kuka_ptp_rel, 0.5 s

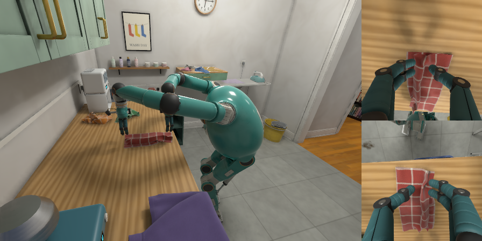R joints 141 8 -79 69 111 -89 -19, 379 218 961, 0 1 -100, -34 94 1, 27, tips 0 -23 145, 12 22 146, -12 21 146. L joints 130 68 -96 70 -70 91 -41, 612 295 965, -1 2 -100, 34 -94 -2, 26, tips 0 23 145, 12 -21 147, -12 -21 147. Torso joints 376. Base. Camera 236 1059 1433, 7 -89 -44, -99 -10 3

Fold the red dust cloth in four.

R: PTP_REL {A1 -3.14, A2 2.38, A3 -2.44, A4 5.94, A5 -1.67, A6 5.42, A7 1.88}
R: GRIP(11.7)
R: SET_thumb({thumb_x 0.0, thumb_y 5.9, thumb_z 0.0})
R: SET_index({index_x 0.0, index_y -5.7, index_z 0.0})
R: SET_middle({middle_x 0.0, middle_y -7.1, middle_z 0.0})
L: PTP_REL {A1 -2.41, A2 -2.45, A3 -0.73, A4 2.08, A5 -1.44, A6 -3.10, A7 3.78}
L: GRIP(10.2)
L: SET_thumb({thumb_x 0.0, thumb_y -6.0, thumb_z -0.1})
L: SET_index({index_x 0.0, index_y 7.2, index_z 0.0})
L: SET_middle({middle_x 0.0, middle_y 7.2, middle_z 0.0})
